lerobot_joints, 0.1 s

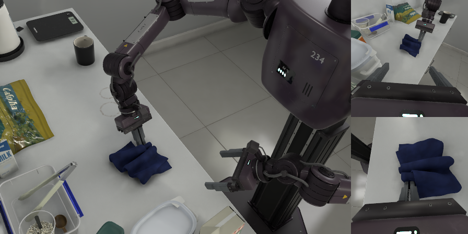R joints 51 62 -72 89 -67 8 11, 434 -270 21, -7 42 -91, 99 16 0, 4. L joints -22 29 -16 137 -46 -35 31, 343 4 145, 43 -69 -57, -85 -53 0, 110. Torso joints 766. Camera 811 389 979, -42 -54 -73, -83 55 7
{"right_j1.pos": 51.4, "right_j2.pos": 62.3, "right_j3.pos": -72.5, "right_j4.pos": 88.8, "right_j5.pos": -66.8, "right_j6.pos": 8.0, "right_j7.pos": 11.3, "right_grip.pos": 4, "left_j1.pos": -21.8, "left_j2.pos": 28.7, "left_j3.pos": -15.8, "left_j4.pos": 136.6, "left_j5.pos": -46.4, "left_j6.pos": -35.4, "left_j7.pos": 30.6, "left_grip.pos": 100, "t1.pos": 766.1}

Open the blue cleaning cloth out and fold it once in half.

{"right_j1.pos": 49.6, "right_j2.pos": 66.8, "right_j3.pos": -69.8, "right_j4.pos": 98.0, "right_j5.pos": -65.0, "right_j6.pos": 6.0, "right_j7.pos": 21.5, "right_grip.pos": 6, "left_j1.pos": -22.0, "left_j2.pos": 28.8, "left_j3.pos": -15.7, "left_j4.pos": 136.8, "left_j5.pos": -46.2, "left_j6.pos": -35.4, "left_j7.pos": 30.5, "left_grip.pos": 100, "t1.pos": 766.2}
